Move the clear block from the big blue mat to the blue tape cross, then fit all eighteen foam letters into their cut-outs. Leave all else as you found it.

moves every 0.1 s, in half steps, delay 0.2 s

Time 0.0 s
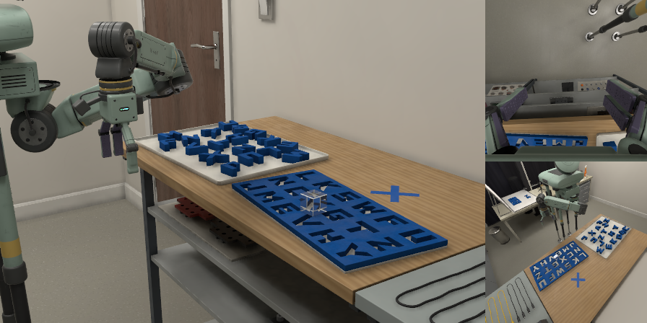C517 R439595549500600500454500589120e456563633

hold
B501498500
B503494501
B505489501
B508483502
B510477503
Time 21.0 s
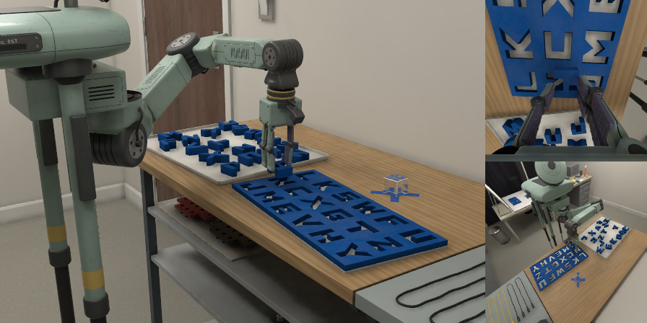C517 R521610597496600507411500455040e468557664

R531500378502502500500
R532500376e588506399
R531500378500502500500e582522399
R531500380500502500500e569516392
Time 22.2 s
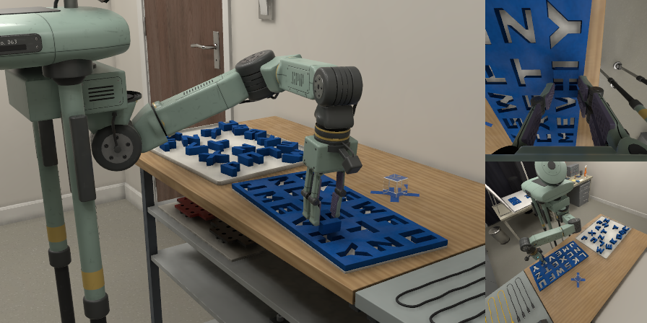C517 R537614527494599512409499459040e511562604

hold
hold
hold
R500504500
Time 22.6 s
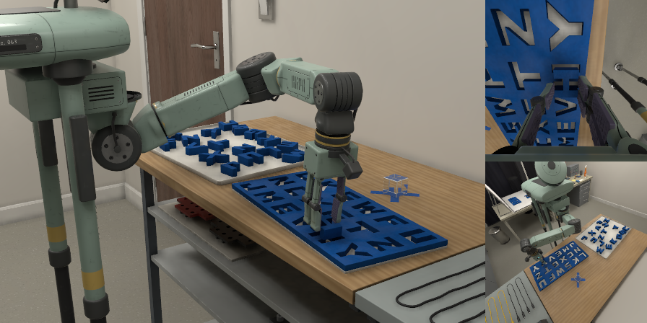C517 R538616527494599511409500459040e511563605

R500506498502500498500
R502508498
R502506498500500500500
R503504497
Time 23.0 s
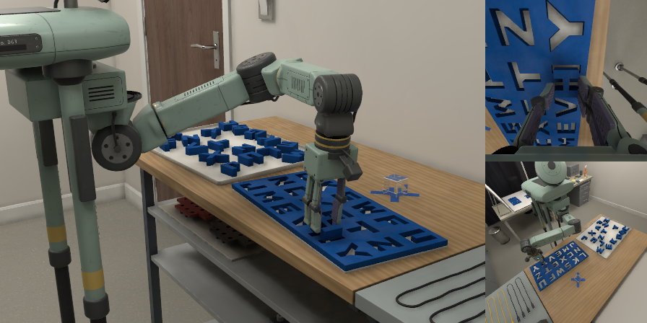C517 R538617527495599512409501459040e511563605

R503502495
R500504498495500497500
R498504502487500493500
R497506503483500492500
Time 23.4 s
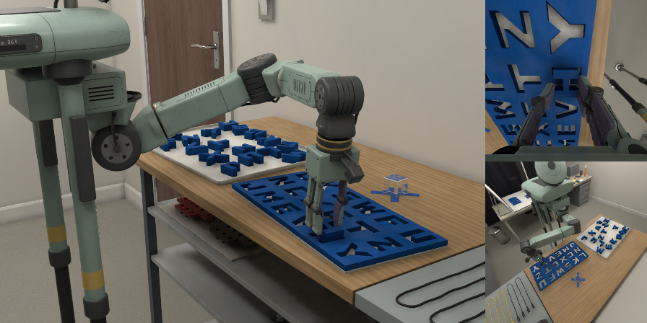C517 R538617526495599512409500459040e511563604

R497508505485500495500
R499508504491500496500
R500510502496500499500
R500510502
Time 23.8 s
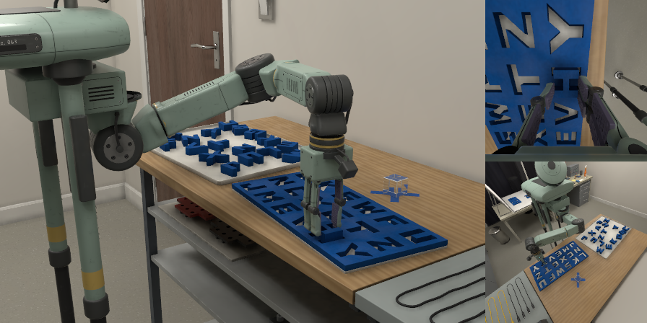C517 R538619527500600501409500459040e510564612

R500510502500500500519
R500506500
R500502500
hold
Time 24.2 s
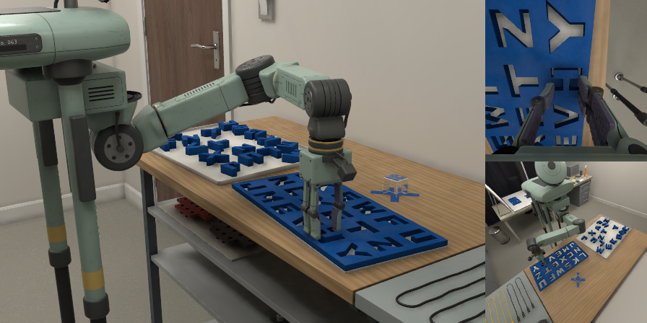C517 R538621528500600500409500459041e510565614

hold
hold
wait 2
R500488500
R500474502
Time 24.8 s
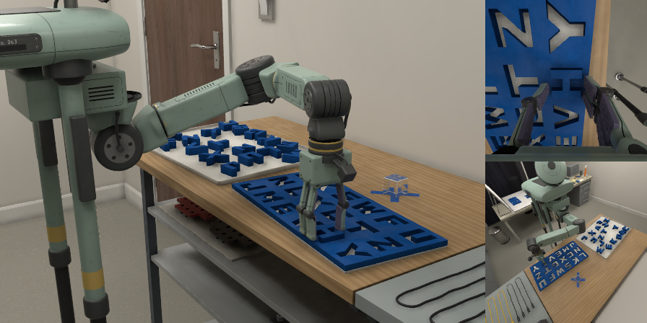C517 R538621528500600500409500459059e510565614

R496468507500504500500
R494470517500508500513
R485470542500514500500
R475472568500518500500
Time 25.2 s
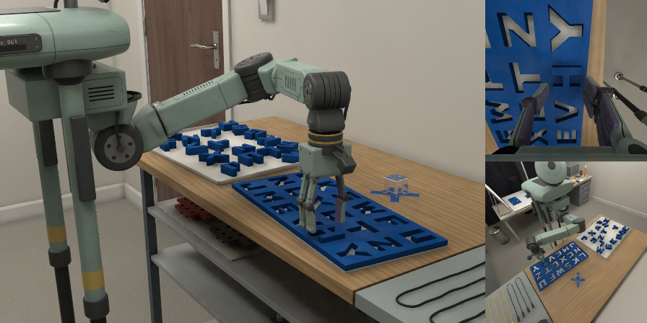C517 R538617528500600500409500459059e509564614

R467480595500522500500
R461490610502526502500
R457498618502528502500
R455500619502528502500
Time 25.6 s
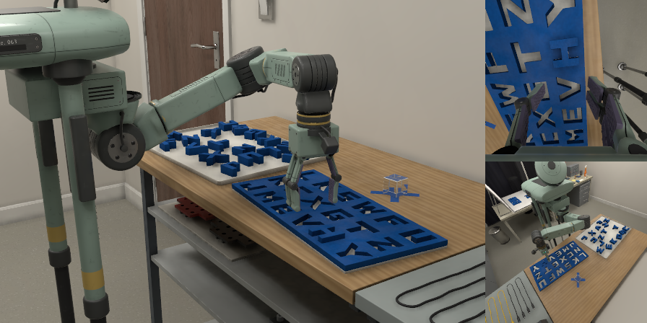C517 R533611542501600500404501471072e504562627

R455500617502528502500e437534601
R457500620502528502500
R457502621502528502500e405514596
R455502621502528502500e393506587
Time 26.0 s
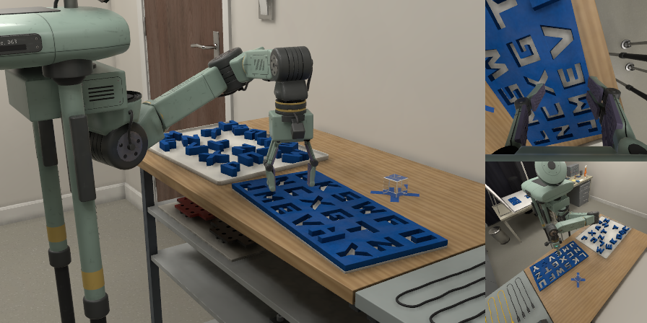C517 R523610566501600500400501492072e491566649

R455500619502528500500e383498574
R457500620502528502500e374502570
R455500619502528502500e369498555
R455502619500528502500e363498543
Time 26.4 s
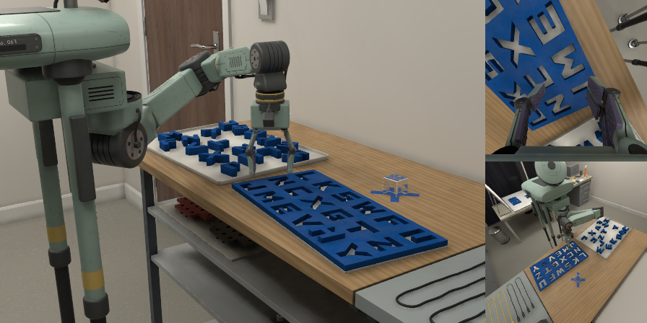C517 R515610589501600500400501510072e469569668

R457500620500528502500e361490528
R457500621502528502500e365496519
R457500620502528500500e374496505
R457500618502528500500e384500497
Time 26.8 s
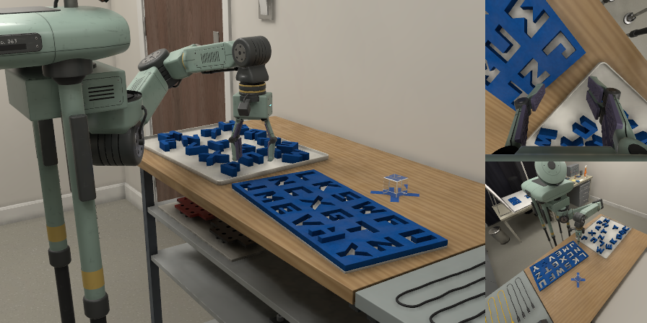C517 R505610617501600499405501532072e440569678

R457500618502528500500e390498490
R457500620502528500500e400492482
R457500621502526500500e412496480
R457502620502526502500e427496480
